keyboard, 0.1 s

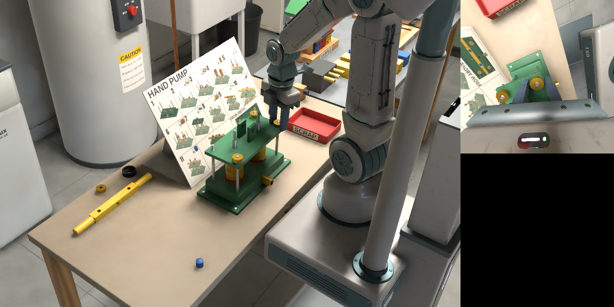R 134 807 1176, 0 100 0, 58 0 -81, 34. Base. Camera 965, 0 61 79, 100 0 0

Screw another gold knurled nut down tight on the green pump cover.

> w1 q11
